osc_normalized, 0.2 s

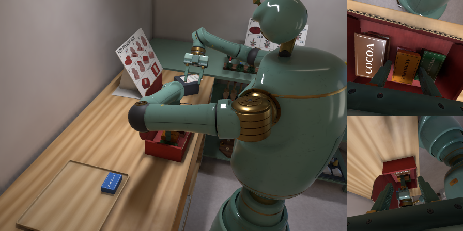R 478 -183 1001, -18 54 -82, -94 -33 -1, 55. L 436 51 851, -1 0 -100, -30 95 0, 60. Base. Camera -74 860 1597, 43 -70 -56, -83 -55 5

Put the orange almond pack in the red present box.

[0.000, 0.000, 0.000, 0.000, 0.000, 0.000, 0.00, 0.000, 0.000, 0.000, 0.000, 0.000, 0.000, -0.13, 0.000, 0.000, 0.000]
